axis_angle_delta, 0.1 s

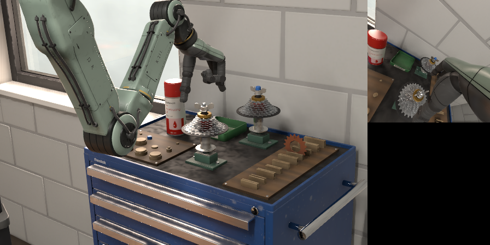R 548 259 202, 0 0 -100, 98 20 0, 83, tips 19 -14 147, 19 125 148, 7 53 89, -13 49 80. Base. Camera -190 -1109 656, 42 85 -33, 89 -45 -5

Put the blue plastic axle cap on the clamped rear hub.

position: -0.3 0.7 0.1; rotation: 0.00 0.00 1.00 3.0; gripper: 7.0; thumb: 0.0 1.0 0.1; index: 0.0 -0.5 0.1; middle: 0.0 0.0 0.0; ring: 0.0 0.0 0.0
